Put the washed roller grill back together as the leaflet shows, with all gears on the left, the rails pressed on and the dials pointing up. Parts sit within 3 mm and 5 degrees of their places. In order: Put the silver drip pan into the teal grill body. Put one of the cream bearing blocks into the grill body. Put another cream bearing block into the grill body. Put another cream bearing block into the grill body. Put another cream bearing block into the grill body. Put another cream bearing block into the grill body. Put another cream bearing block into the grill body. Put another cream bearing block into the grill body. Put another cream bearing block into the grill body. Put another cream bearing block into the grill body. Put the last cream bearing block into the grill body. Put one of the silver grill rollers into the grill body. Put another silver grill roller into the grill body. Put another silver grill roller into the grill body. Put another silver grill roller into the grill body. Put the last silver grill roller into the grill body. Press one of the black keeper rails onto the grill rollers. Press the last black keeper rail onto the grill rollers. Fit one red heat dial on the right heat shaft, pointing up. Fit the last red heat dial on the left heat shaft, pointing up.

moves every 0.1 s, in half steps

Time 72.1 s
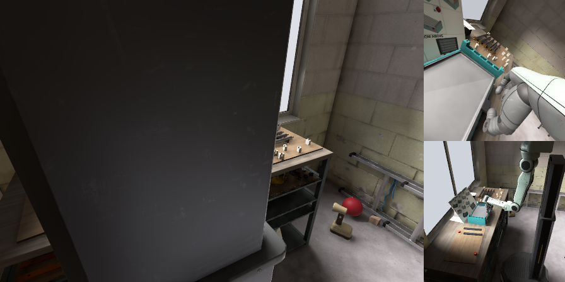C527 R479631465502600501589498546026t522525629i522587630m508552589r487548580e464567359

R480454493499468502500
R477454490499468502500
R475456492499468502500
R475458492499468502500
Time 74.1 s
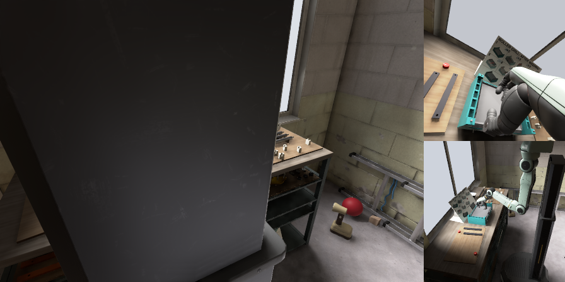C527 R445606460501600500484500599026t522525629i522587630m508552589r487548580e466568347

R469490499499468502500
R467490501499468502500
R469492499499470502500
R469492499500470500500
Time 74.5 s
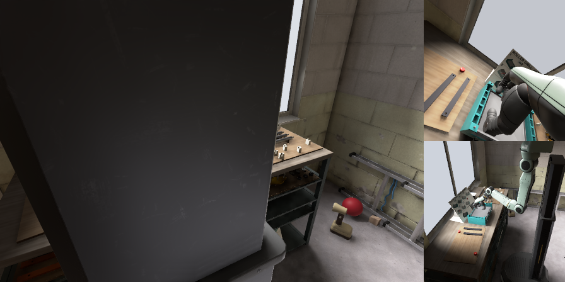C527 R437604460501600500460501592026t522525629i522587630m508552589r487548580e466568351

R467492498500468500500
R469492496499468502500
R470492501499468502500
R470494501499468502500
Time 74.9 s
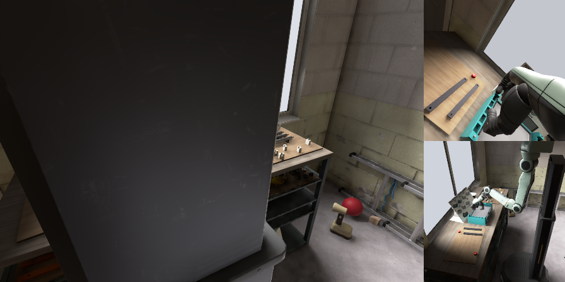C527 R430602459501600500438501579026t522525629i522587630m508552589r487548580e465567356

R469492499499468502500
R472490499500472500500
R477492499500478500500
R486494498499486502500
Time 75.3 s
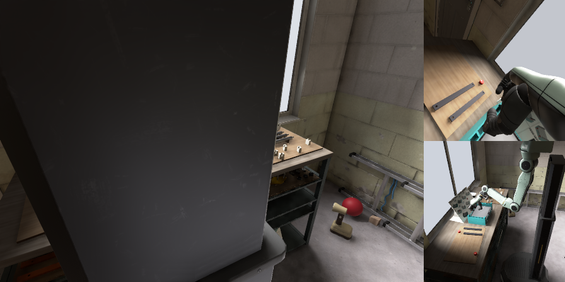C527 R423601459502600500423501563026t522525629i522587630m508552589r487548580e464566362

hold
hold
hold
hold
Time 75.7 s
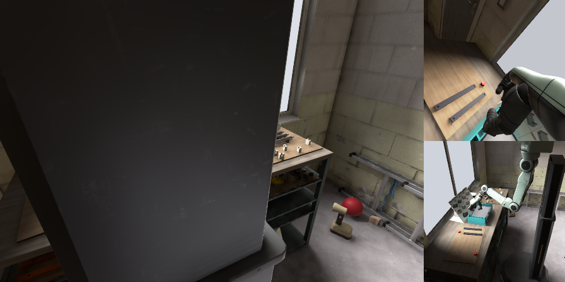C527 R423600458501600500421501562026t522525629i522587630m508552589r487548580e464566362

R499500502 B500500498
B500500495
B500500491
B500500486
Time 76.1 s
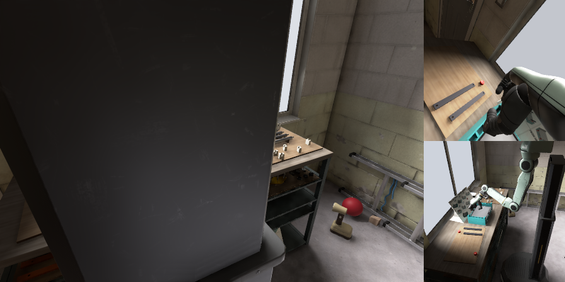C527 R425600459501600500423501563026t522525629i522587630m508552589r487548580e464566363

B500500481
B500500476
R503500500 B500500472
B500500468
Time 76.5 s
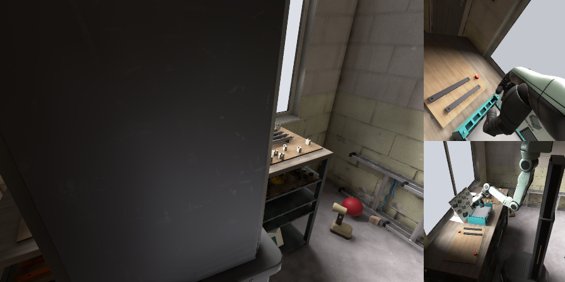C527 R436600463501600500428501569026t522525629i522587630m508552589r487548580e467566363

B500500464
B500500460
B500500456
B500500453
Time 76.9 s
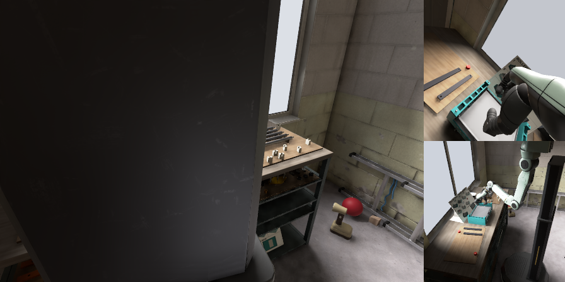C527 R454600467501600499437501578026t522525629i522587630m508552589r487548580e472566364

B500500449
B500500446
B500500443
B500500441
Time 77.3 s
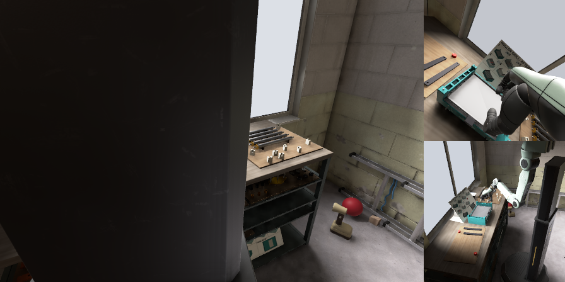C527 R479600469500600499452501588026t522525629i522587630m508552589r487548580e479566364

R502500501 B500500438
B500500436
B500500435
B500500433
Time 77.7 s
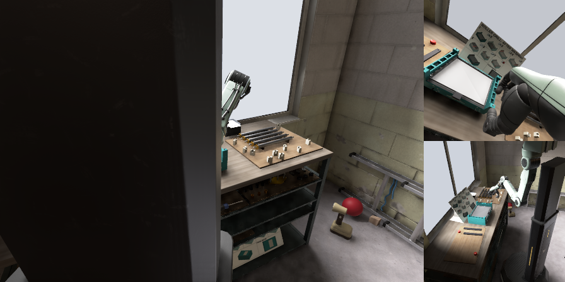C527 R508600465500600499470501595026t522525629i522587630m508552589r487548580e487566363

B500500432
B500500432
B500500431
B500500430
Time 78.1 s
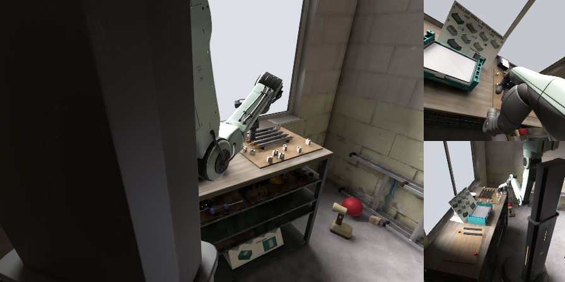C527 R538600455500600499491501600026t522525629i522587630m508552589r487548580e495566360

B500500431
B500500432
B500500433
B500500434
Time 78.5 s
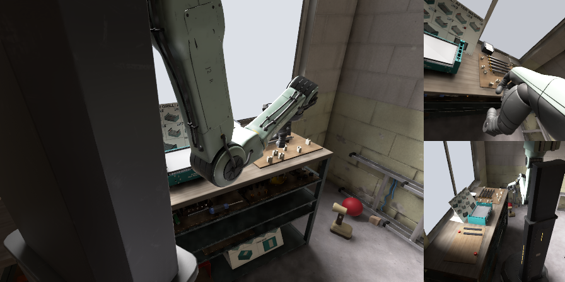C527 R564600439500600499513501599026t522525629i522587630m508552589r487548580e502566355

B500500436
B500500438
B500500439
B500500442
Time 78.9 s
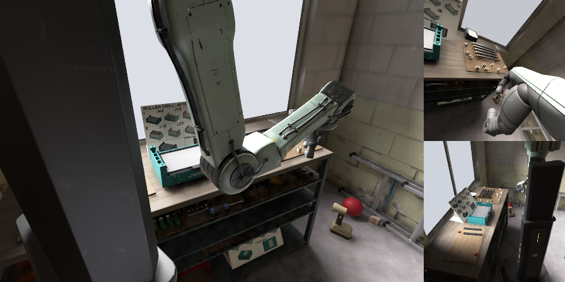C527 R585600419500600499532501595026t522525629i522587630m508552589r487548580e507566349

B500500445
B500500448
B500500451
B500500454
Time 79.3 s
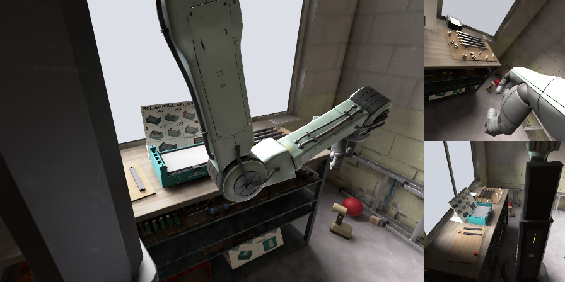C527 R598600401500600499546501589026t522525629i522587630m508552589r487548580e511566344

R498500501 B500500458
B500500462
B500500467
B500500471
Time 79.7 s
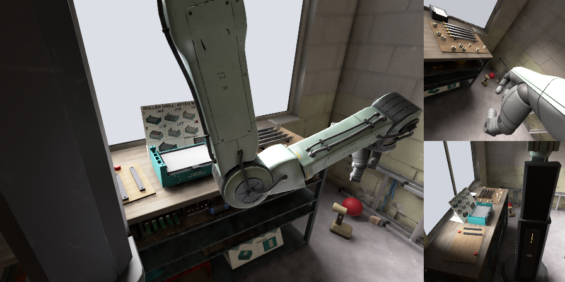C527 R606600386500600499556501583026t522525629i522587630m508552589r487548580e513566339

B500500475
B500500479
B500500484
R499498501 B500500489
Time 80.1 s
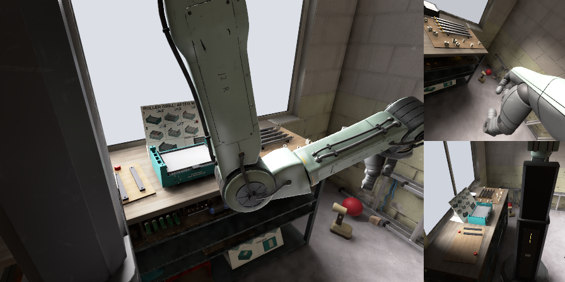C527 R610600379500600499561501579026t522525629i522587630m508552589r487548580e514566337

B500500494
R499500501
B504500500
B511500500
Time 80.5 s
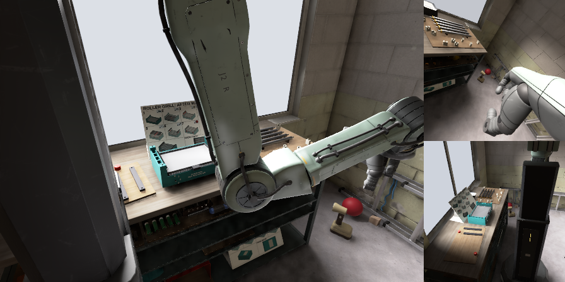C527 R610600378500600499562501579026t522525629i522587630m508552589r487548580e515566337

B517500500
R506504502500500500500 B523500500
B529500500
B535500500
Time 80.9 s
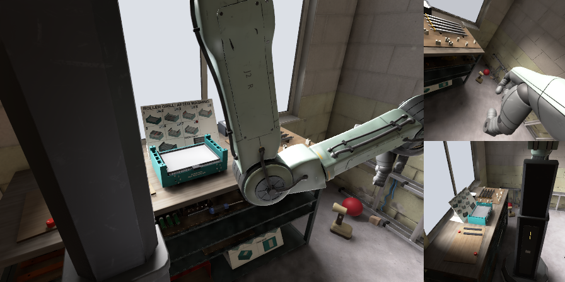C527 R621600383500600499562500579026t522525629i522587630m508552589r487548580e523566341

B540500499
B545500499
B549500499
B553500499
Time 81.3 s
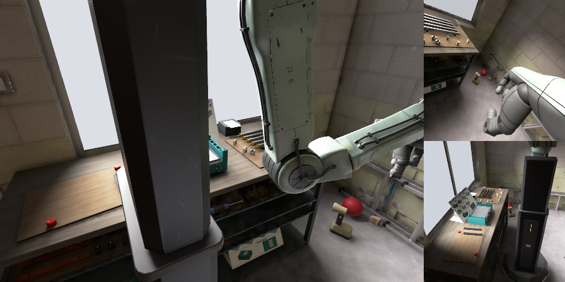C527 R640600392500600499562500579026t522525629i522587630m508552589r487548580e541566350

B557500499
B559500499
B561500499
B562500499
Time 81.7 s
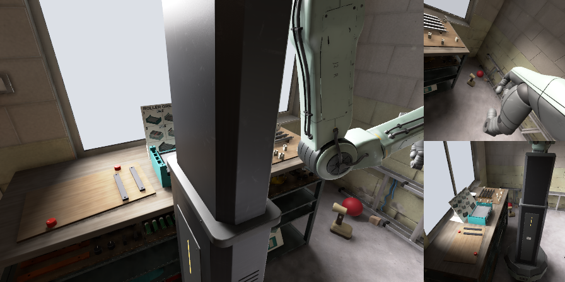C527 R664600404500600499562500578026t522525629i522587630m508552589r487548580e565566361

B563500499
B563500499
B562500499
B561500499
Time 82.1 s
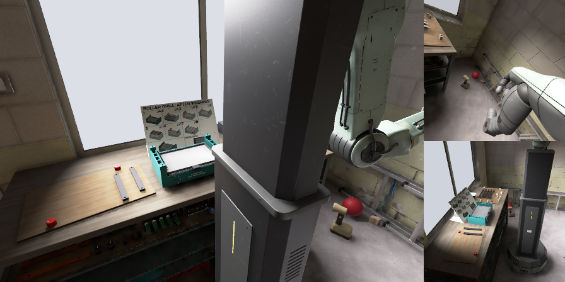C527 R690600416500600499562501578026t522525629i522587630m508552589r487548580e590566373

B559500499
B556500499
B553500500
B549500500
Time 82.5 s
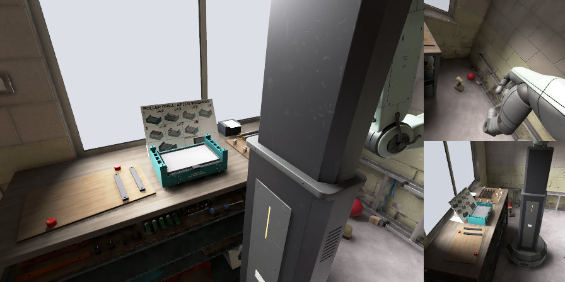C527 R712600426500600499562501578026t522525629i522587630m508552589r487548580e613566385

B544500499
B540500499
B535500500
B528500500
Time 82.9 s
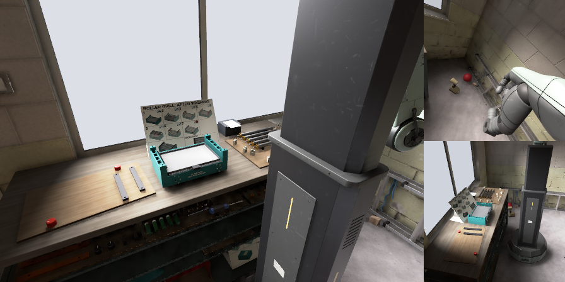C527 R728600434500600499562501578026t522525629i522587630m508552589r487548580e629566392

B522500499
B517500499
B511500500
hold
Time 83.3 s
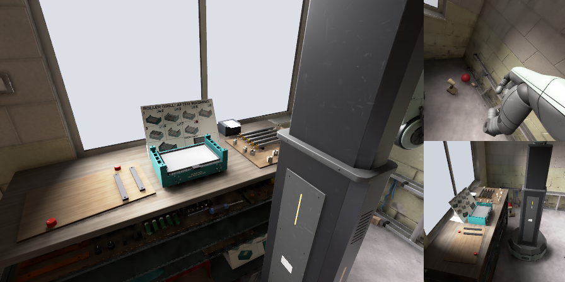C527 R734600436500600499563501578026t522525629i522587630m508552589r487548580e637566396

B500500503
B499500507
B500500513
B500500518
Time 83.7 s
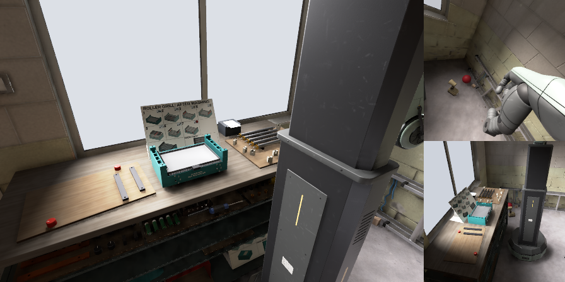C527 R731600440500600500560500580026t522525629i522587630m508552589r487548580e636566397

B500500522
R500500503 B500500526
B500500531
B500500535
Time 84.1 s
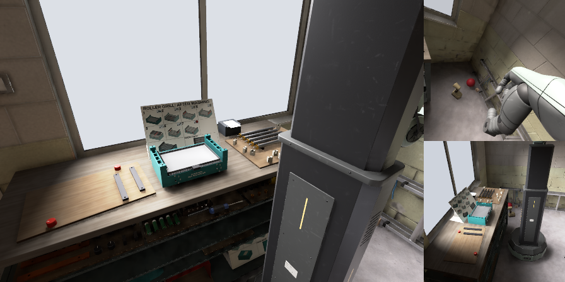C527 R726600451500600499553500585026t522525629i522587630m508552589r487548580e635566400

B500500539
B500500543
B500500547
B500500550
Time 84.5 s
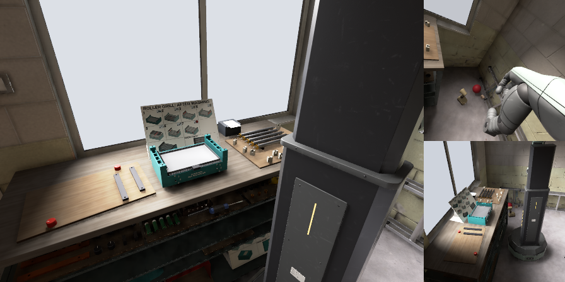C527 R716600468500600499541501591026t522525629i522587630m508552589r487548580e633566404

R498500501 B500500554
B500500557
B500500559
B500500561
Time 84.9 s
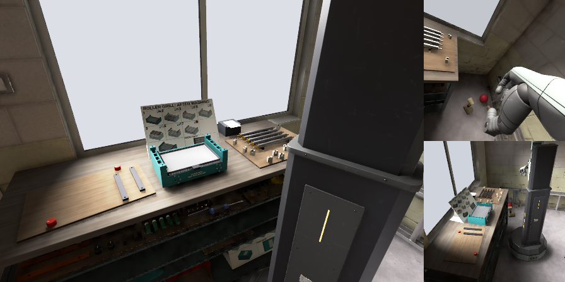C527 R699600488500600499524501597026t522525629i522587630m508552589r487548580e629566410

B500500564
B500500566
B500500567
B500500567
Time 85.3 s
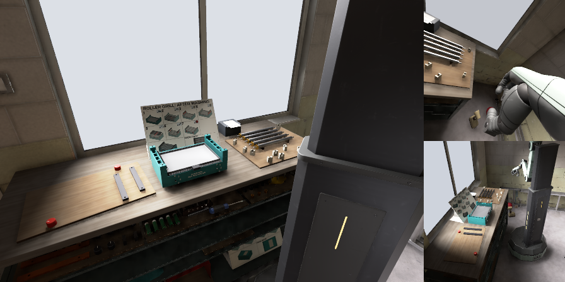C527 R675600507500600499504501600026t522525629i522587630m508552589r487548580e623566416

B500500568
B500500569
B500500569
B500500569
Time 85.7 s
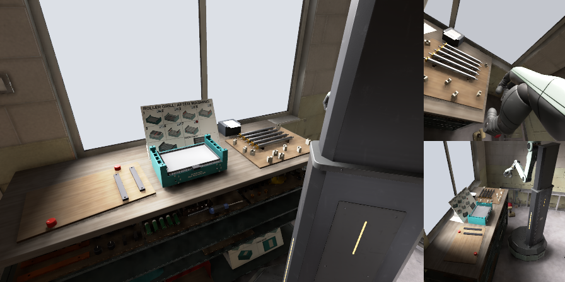C527 R647600520500600499482501598026t522525629i522587630m508552589r487548580e616566420

B500500568
B500500566
B500500565
B500500564
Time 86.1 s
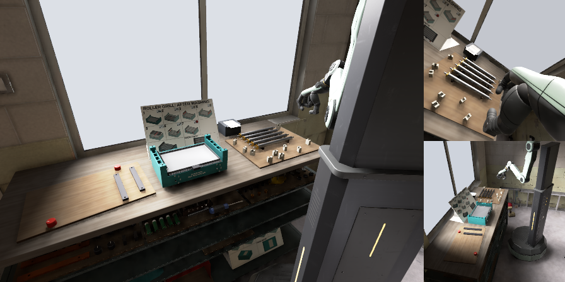C527 R618600527501600500462501593026t522525629i522587630m508552589r487548580e608566423

B500500562
B500500560
B500500557
B500500553
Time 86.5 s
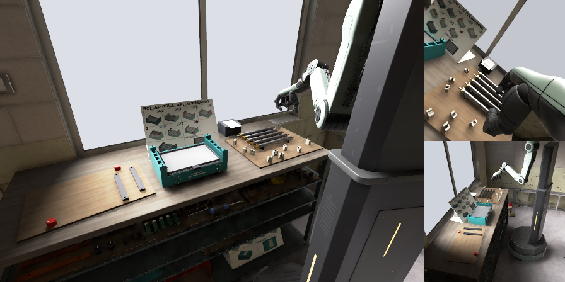C527 R591600529501600500446501584026t522525629i522587630m508552589r487548580e600566424

B500500550
B500500547
B500500543
B500500539
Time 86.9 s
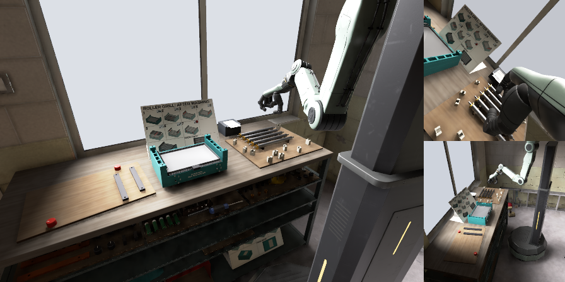C527 R571600526501600500434501575026t522525629i522587630m508552589r487548580e594566424

B500500535
B500500531
R503500499 B500500526
B500500522
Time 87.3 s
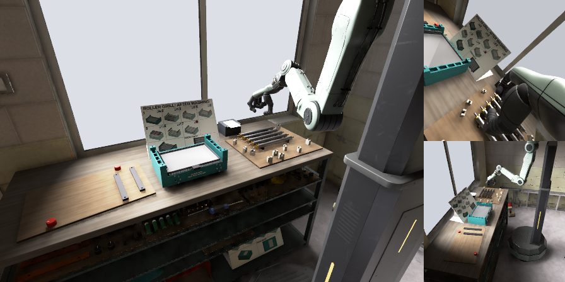C527 R558600523501600500428501569026t522525629i522587630m508552589r487548580e590566423

B500500517
R502500501 B500500512
B500500507
hold
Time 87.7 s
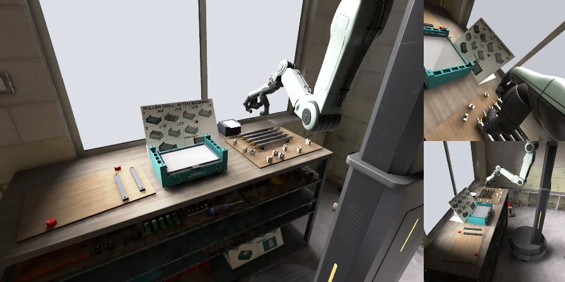C527 R554600522501600500426501567026t522525629i522587630m508552589r487548580e589566423

hold
hold
Rt500499502i499502503
Rt501493511i498510513
Rt500480519i497524518
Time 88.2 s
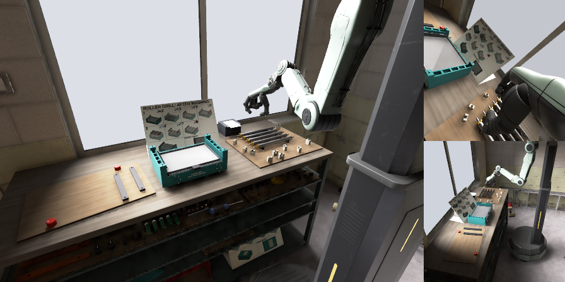C527 R554600522501600500426501567035t522520637i520596641m508552589r487548580e589566423

Rt501469516i498531513
Rt500472507i500523504
Rt497485500i501511499
Rt497494498i501503499
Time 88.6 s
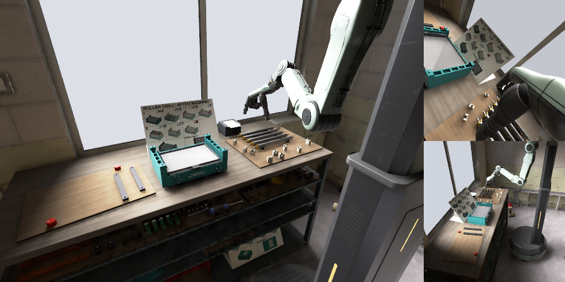C527 R554600522501600500426501567081t521489648i519625648m508552589r487548580e589566423

hold
Rt499501500i500499500
R498500499500504500500t500505501i500497500
R498500499500510500500t500508501i500495500
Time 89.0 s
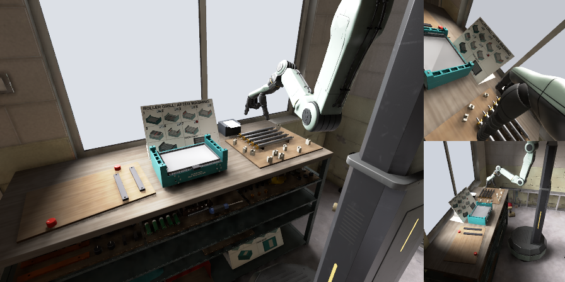C527 R554600522500600500427501569075t520490648i520616651m508552589r487548580e589566423

R498500499500518500500t500510501i500495499
R498500496500526500500t500509501i500496499
R501500496500530500500t500506499i500496498
R501498498500532500500t500505499i500495499
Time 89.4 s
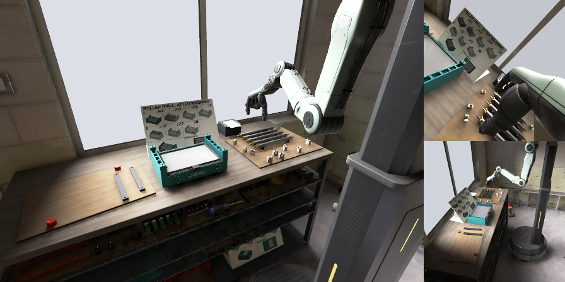C527 R554600521500600499443501582060t520502649i520609650m508552589r487548580e589567418

R500500497501532498500t500507499i500493499
R497500498501530498500t500509500i500491500
R498500499500530500500t500510500i500490500
R500500497500530500500t500511500i500489500
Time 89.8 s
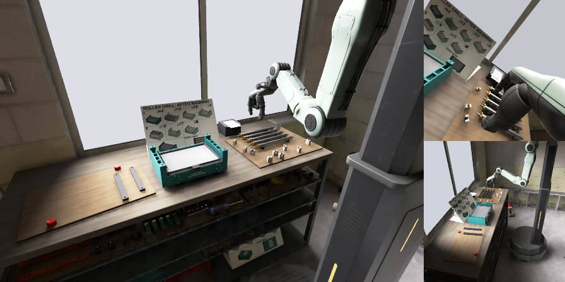C527 R554600521500600499464501593043t520513649i520597650m508552589r487548580e588568414

R497500498501530498500t500510500i500489500
R497500498501530498500t500509500i500490500
R498500499500530500500t500510500i500496500
R500500497500532500500t500509500i500496500
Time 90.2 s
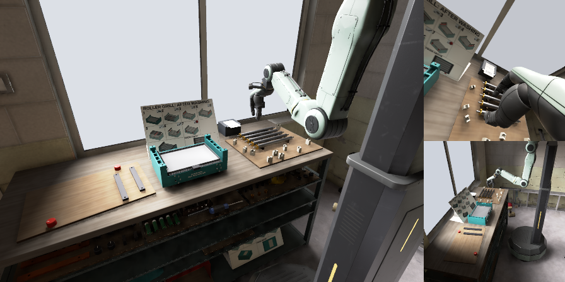C527 R554600521500600499488501599025t520525649i520587650m508552589r487548580e588568412

R498500496500532500500t500503500i500496500
R498500496500530500500t500503500
R500500497500530500500t500508498i500492498m500500499r500500499
R498500499500530500500t500501500i500499500m500500501r500501500
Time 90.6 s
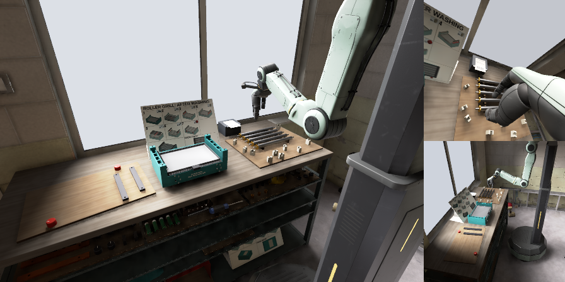C527 R554600520500600500512500599015t520532648i520580649m508552589r487548579e587568412

R498502499500530500500t500505499i500495499m500500499r500500499
R498500499500530497500t501511498i502489498m500500497r500500497
R498500499498530499500t500498501i500502501m500500501r500500501
R497500498500530500500
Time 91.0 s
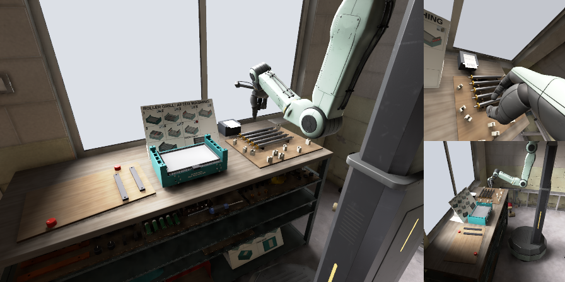C527 R554600520500600499535501594011t520535648i521578649m508552588r487549579e585567415

R497500498500526500500t499492501r500500502
R498500499500520500500i499502500
R500500500498512499500
hold
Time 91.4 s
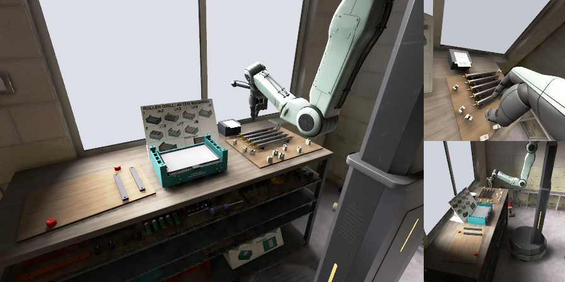C527 R554600520500600499547501588018t519530649i520582650m508552590r487549580e583567417

R500500500
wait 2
R500504500
R500512500e501512498
R500524500e501528498
